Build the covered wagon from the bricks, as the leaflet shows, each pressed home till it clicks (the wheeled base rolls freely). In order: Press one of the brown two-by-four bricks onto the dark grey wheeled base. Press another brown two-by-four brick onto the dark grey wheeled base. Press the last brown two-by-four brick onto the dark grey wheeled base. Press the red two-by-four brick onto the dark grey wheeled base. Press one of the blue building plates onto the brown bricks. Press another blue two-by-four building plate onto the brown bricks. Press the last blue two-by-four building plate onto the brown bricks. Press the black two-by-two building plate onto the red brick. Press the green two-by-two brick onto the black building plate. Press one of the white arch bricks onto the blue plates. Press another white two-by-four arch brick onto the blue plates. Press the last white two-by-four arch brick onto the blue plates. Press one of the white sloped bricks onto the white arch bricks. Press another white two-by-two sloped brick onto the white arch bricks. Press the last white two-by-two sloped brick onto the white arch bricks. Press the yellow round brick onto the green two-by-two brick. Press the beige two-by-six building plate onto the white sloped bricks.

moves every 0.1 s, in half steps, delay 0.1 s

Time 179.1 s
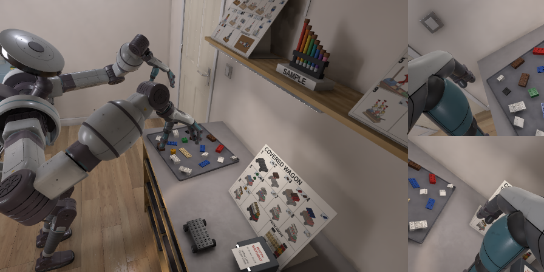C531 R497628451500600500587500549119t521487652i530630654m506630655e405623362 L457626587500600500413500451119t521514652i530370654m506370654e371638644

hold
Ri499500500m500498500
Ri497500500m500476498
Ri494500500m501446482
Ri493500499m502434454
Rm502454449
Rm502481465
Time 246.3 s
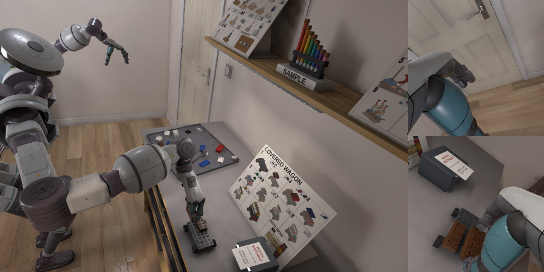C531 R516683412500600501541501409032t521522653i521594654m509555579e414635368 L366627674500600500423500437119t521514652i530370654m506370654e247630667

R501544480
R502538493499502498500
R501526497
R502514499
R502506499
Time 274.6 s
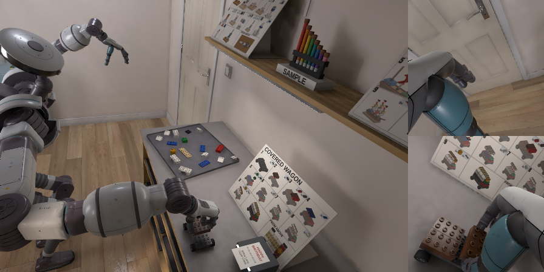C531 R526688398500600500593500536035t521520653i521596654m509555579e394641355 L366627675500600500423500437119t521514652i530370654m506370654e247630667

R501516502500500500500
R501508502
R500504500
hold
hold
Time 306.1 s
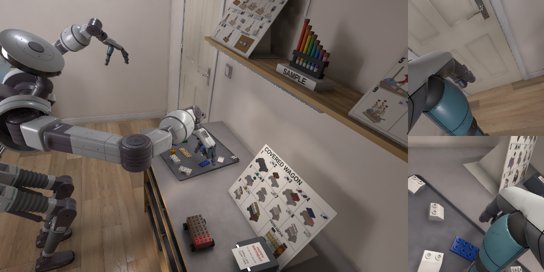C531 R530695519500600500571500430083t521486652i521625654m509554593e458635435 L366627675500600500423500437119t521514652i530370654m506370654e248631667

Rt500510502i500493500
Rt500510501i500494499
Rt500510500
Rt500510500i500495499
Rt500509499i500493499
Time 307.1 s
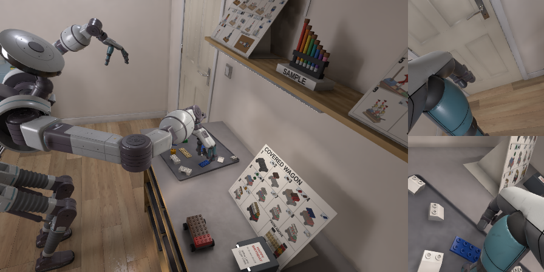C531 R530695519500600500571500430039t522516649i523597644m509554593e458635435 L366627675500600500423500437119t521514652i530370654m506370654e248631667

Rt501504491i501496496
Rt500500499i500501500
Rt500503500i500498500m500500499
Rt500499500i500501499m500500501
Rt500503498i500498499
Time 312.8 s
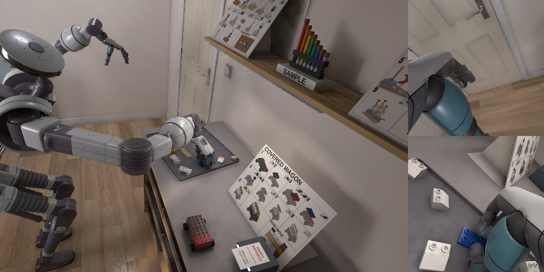C531 R529706518500600500571500429007t524539633i527577634m509554588e458639435 L366627675500600500423500437119t521514652i530370654m506370654e248631667

Rm500500497
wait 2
Rt500502499i500498500
hold
Rt500503499m500500499
Ri500497500m500501498
Rm500501497
hold
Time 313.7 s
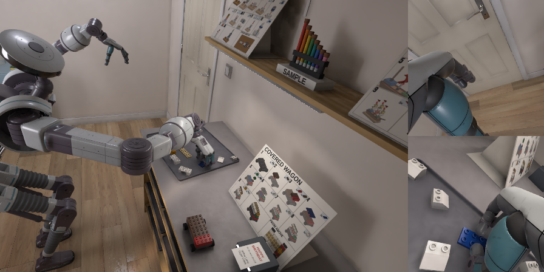C531 R529706518500600500571500429007t524539633i526576635m509555583e458639435 L366627675500600500423500437119t521514652i530370654m506370654e248631667

hold
R500498500
R500496500
R500494500
R500492500i500498499m500500501
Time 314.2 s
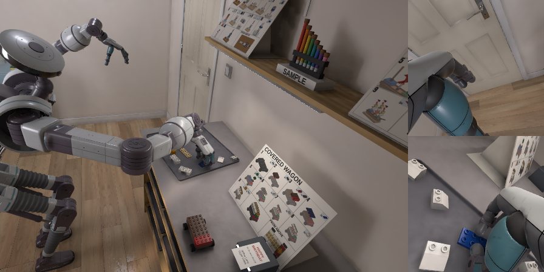C531 R529706518500600500571500429007t524539633i526576635m509555582e458639435 L366627675500600500423500437119t521514652i530370654m506370654e248631667

R500490500m500499502
R500490500
Rm500500502
hold
hold
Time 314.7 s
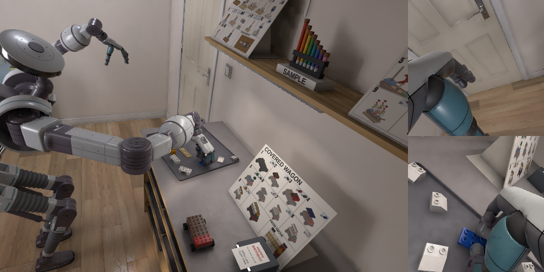C531 R529704518500600500571500429006t524539633i526576636m509555584e458638435 L366627675500600500423500437119t521514652i530370654m506370654e248631667

hold
R500498500
hold
hold
Ri501497498
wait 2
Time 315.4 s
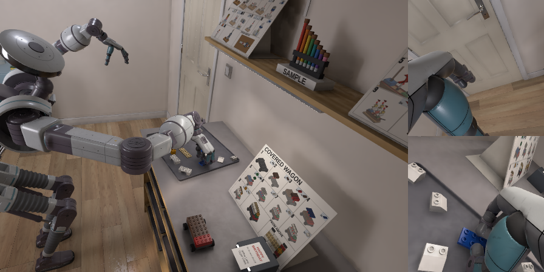C531 R529703518500600500571500429007t524539633i526576635m509555584e458638435 L366627675500600500423500437119t521514652i530370654m506370654e248631667

R500494500
R500486500
R500476500
R500468500
R499454496
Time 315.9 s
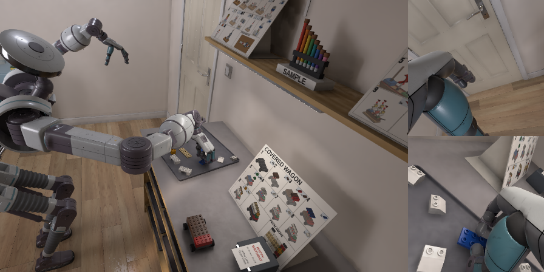C531 R529701518500600500571500429007t524539633i527576635m509555584e458637435 L366627675500600500423500437119t521514652i530370654m506370654e248631667

R496444489500502500500e496472489
R495444468500504500500e493470475
R493450447500506500500
R489466423498508501500
R488476411498510501500m500500499
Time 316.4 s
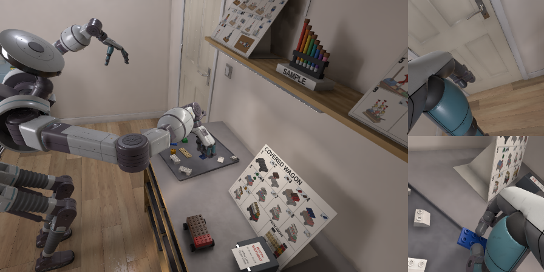C531 R528688512501600500569500427007t524539633i527576635m509555584e456632429 L366627675500600500423500437119t521514652i530370654m506370654e248631667

R485488401498510501500e472496423
R484490397500510500500t501504499i501496498m500500497e466496419
R484490393500512500500i500496499e461500418
R486488392497514499500t501503499i500497499m500500499e462500425 Le500498500
R490494393497514499500e462502431
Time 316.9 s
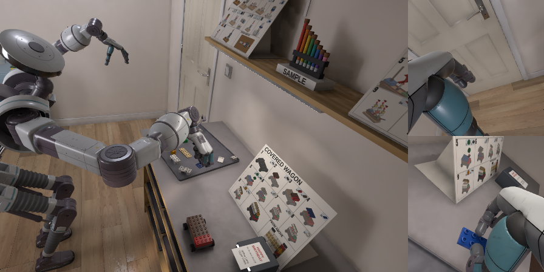C531 R524683485501600500561499421007t524539634i527576635m509555582e448631408 L366626675500600500423500437119t521514652i530370654m506370654e247631667

R494494396498512501500m500500501e461504435
R500492396498514501500e461502440
R499500394498514501500t500503499e460506442
R500498396497514499500m500500501e458506445
R500496396497514499500e460504449
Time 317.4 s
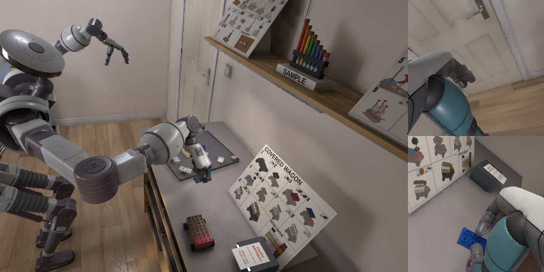C531 R523682457502600498551497414007t524539634i526576635m509555582e437632391 L366627675500600500423500437119t521514652i530370654m506370654e248631667

R502496395497514499500e459506453
R504496394498512501500e460508455
R505496398498512501500e461504459
R504498401497512499500
R505498404497510499500
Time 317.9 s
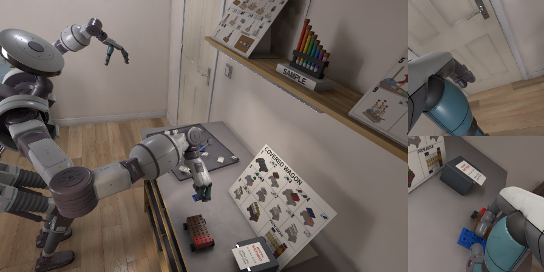C531 R523681428502600497540496409007t524539634i526576635m509555583e426633378 L366627675500600500423500437119t521514652i530370654m506370654e247631667

R505500404497508499500
R504506411499508498500
R503510422499506498500
R503526445
R501540468497502499500
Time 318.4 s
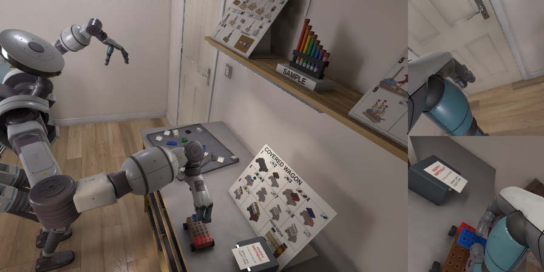C531 R525681404502600496533495406007t524539634i526576635m509555583e417635370 L366626674500600500423500437119t521514652i530370654m506370654e248631667

R501542487
R500534496500502500500
R500522500
R500514500
R500506500
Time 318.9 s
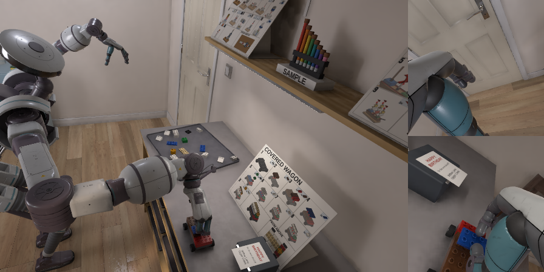C531 R525691400502600495532495405006t524539634i526576635m509555583e416637369 L366627675500600500423500437119t521514652i530370654m506370654e248631667

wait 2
R500500500
R502502499
R501504497
R502506499503500501500
R502504499
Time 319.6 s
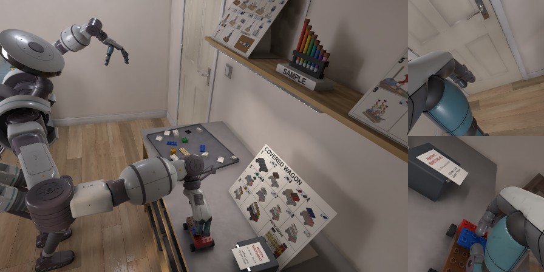C531 R525692399502600495532495405006t524539634i526576635m509555583e416637369 L366627675500600500423500437119t521514652i530370654m506370654e248631667

R502504499503498501500
hold
R502502499
R502502499
R500504500
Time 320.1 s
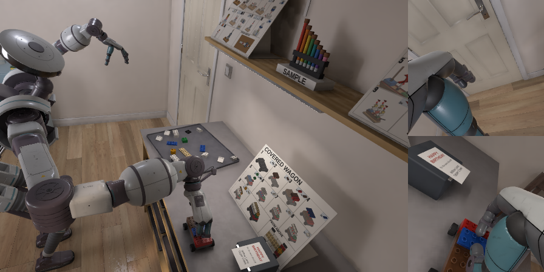C531 R525693399501600497532497405006t524539634i526576635m509555583e416637369 L366627675500600500423500437119t521514652i530370654m506370654e248631667

R500504500
R500504500
R500504500
R500506500
hold
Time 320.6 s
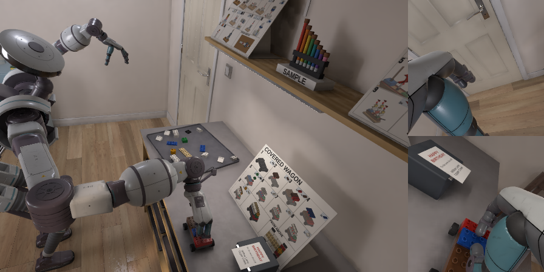C531 R526693399502600497532497405006t524539633i526576635m509555583e416637369 L366627675500600500423500437119t521514652i530370654m506370654e248631667

R500500500i501496498
Rm500500499
Rt500504499m500500498
hold
Rm500500498
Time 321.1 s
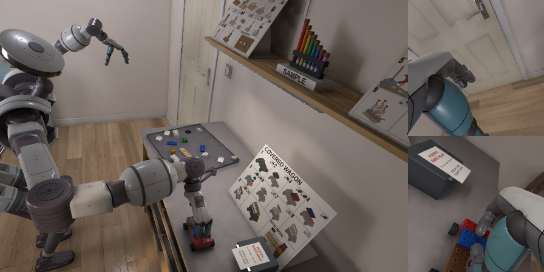C531 R525693399502600497532497405007t524539634i527576635m509555582e416637369 L366627675500600500423500437119t521514652i530370654m506370654e248631667

hold
Rt500503499
Rt500502499i500497498m500500501
R500500500503502501500m500500502
Rm500500503
Rt500503499
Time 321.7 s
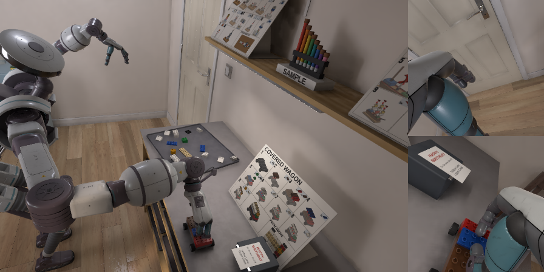C531 R525693399501600498532498405007t524539634i526576635m509555581e416637369 L366627675500600500423500437119t521514652i530370654m506370654e248631667

hold
R499500498503502501500
hold
R502502499
hold
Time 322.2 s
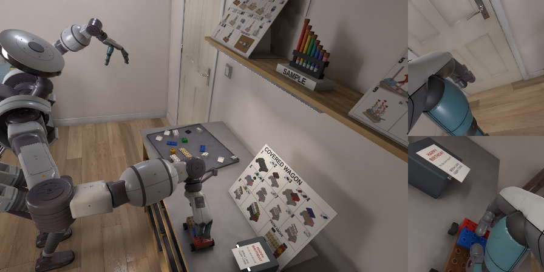C531 R525693399500600499531499405007t524539634i527576635m509555583e416637369 L366627675500600500423500437119t521514652i530370654m506370654e248631667

R501504502
R500506500
R500506500
R500500500t501504499i501496499m500500499
Rm500500498
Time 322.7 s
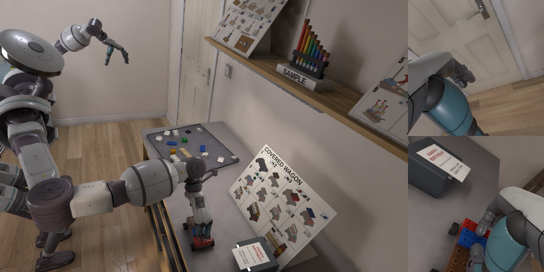C531 R526694399501600499531499405007t524539633i526576635m509555584e416637369 L366627675500600500423500437119t521514652i530370654m506370654e248631667

Rm500500497
R500502500
hold
hold
Rm500501499
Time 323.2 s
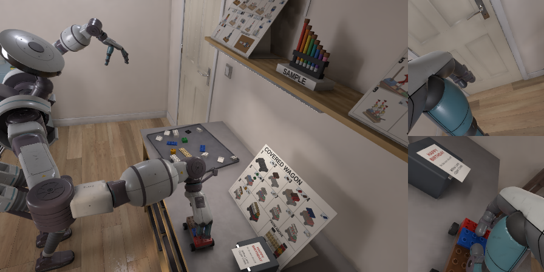C531 R525693399500600499531499405007t524539634i527576635m509555581e416637369 L366627675500600500423500437119t521514652i530370654m506370654e248631667

R500500500t501505498i501495498
R500496500t501506498
Rt501505498m500500499
Rt500503499i500497499
Rm500499501
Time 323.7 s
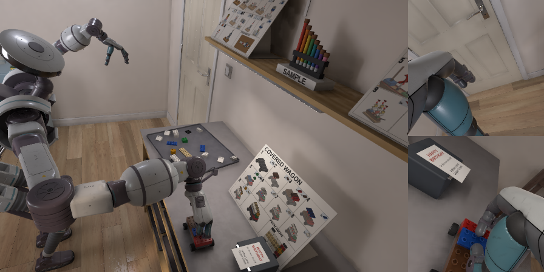C531 R525693399500600499531499405007t524539634i527576635m509556579e416637369 L366627675500600500423500437119t521514652i530370654m506370654e248631667

R498500501m500499503
R499500503m500499504
hold
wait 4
R500502500
hold
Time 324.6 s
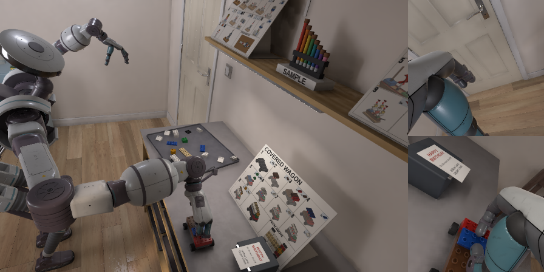C531 R525693400500600499531499405006t524539634i526576635m509555583e416637369 L366627675500600500423500437119t521514652i530370654m506370654e248631667

R498504501
hold
R500502500
R500504500t501503499
hold
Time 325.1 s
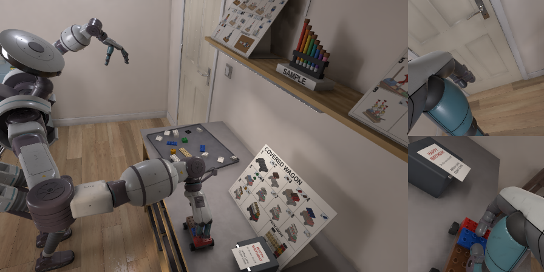C531 R525694400500600499531499405006t524539634i526576635m509555583e416637369 L366627675500600500423500437119t521514652i530370654m506370654e248631667

R500506500i501497498
R500500500t501504498i501496498m500500499
Rm500501498
R502500499
Rm500500498
